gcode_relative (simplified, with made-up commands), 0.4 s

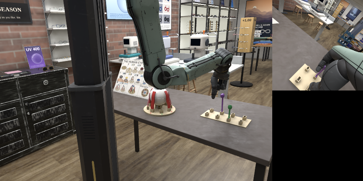R 478 298 953, -8 6 -99, 48 88 1, 21, tips 19 28 149, 20 84 150, 8 52 90, -13 48 79. Base. Camera 89 -781 1314, -4 96 -29, 100 3 -4

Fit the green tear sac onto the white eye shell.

G91 G1 X65.6 Y-40.7 Z-15.3 A-1.3 B-1.3 C-10.1 S21.0
